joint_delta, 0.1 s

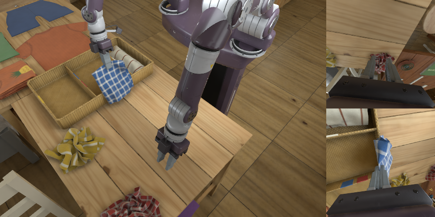R joints 19 19 46 93 35 26 -52, 407 -250 173, 9 24 -97, -2 97 24, 3. L joints 7 42 23 94 -9 1 2, 530 244 145, 34 4 -94, 0 100 4, 30. Torso joints 817. Base. Camera 743 462 831, -42 -44 -79, -72 69 -1

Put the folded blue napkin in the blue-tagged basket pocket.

R549529513458520525436502 B500500500
